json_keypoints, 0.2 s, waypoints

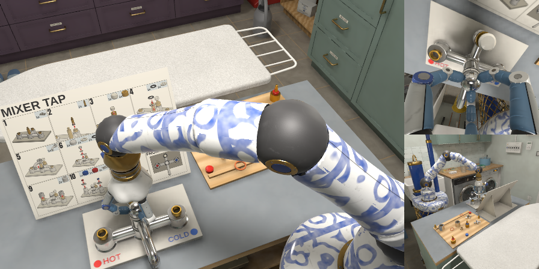R 366 427 108, 0 1 -100, -17 -99 0, 29, tips 0 -24 132, 19 10 132, -20 10 132. Base. Camera -121 432 853, 64 -22 -73, -35 -94 -3
{"arm": {"points": [366.5, 426.7, 228.4, 370.4, 451.7, 108.5, 361.9, 403.0, 108.3], "thumb": [0.0, -24.0, 131.8], "index": [19.3, 10.4, 131.7], "middle": [-19.8, 10.0, 131.8]}, "base": [0.0, 0.0, 0.000]}

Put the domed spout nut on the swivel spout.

{"arm": {"points": [365.9, 427.9, 228.1, 368.9, 444.8, 108.1, 363.5, 410.4, 108.2], "thumb": [0.0, -21.0, 130.8], "index": [14.3, 7.4, 129.7], "middle": [-15.8, 7.0, 129.8]}}
